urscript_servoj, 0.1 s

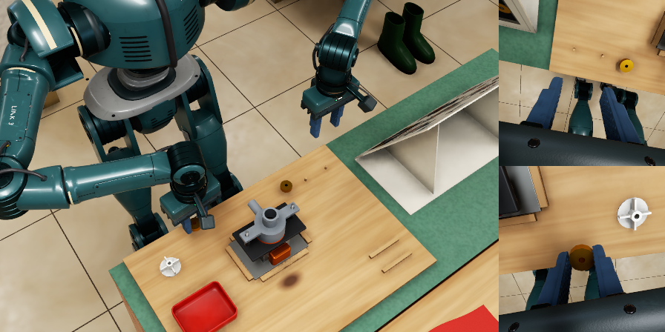R joints 84 37 -91 109 -96 87 -112, 418 -124 95, 0 0 -100, 7 -100 0, 26. L joints 122 47 -123 114 -74 74 57, 415 210 173, 0 0 -100, -1 -100 0, 44. Torso joints 456. Base. Camera 959 -367 1103, -48 34 -81, 57 82 0
servoj([1.4586, 0.6516, -1.5923, 1.9009, -1.6809, 1.5200, -1.9539]) # right
rq_move(195) # right
servoj([2.1244, 0.8275, -2.1544, 1.9845, -1.2880, 1.2886, 1.0021]) # left
rq_move(153) # left
set_torso([0.456])
set_base([0.000, 0.000, 0.0000])

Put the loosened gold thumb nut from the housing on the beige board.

servoj([1.3771, 0.6470, -1.6377, 1.8801, -1.7724, 1.4447, -1.8863]) # right
rq_move(218) # right
servoj([2.1245, 0.8269, -2.1548, 1.9855, -1.2888, 1.2884, 1.0035]) # left
set_base([0.000, 0.000, -0.0001])
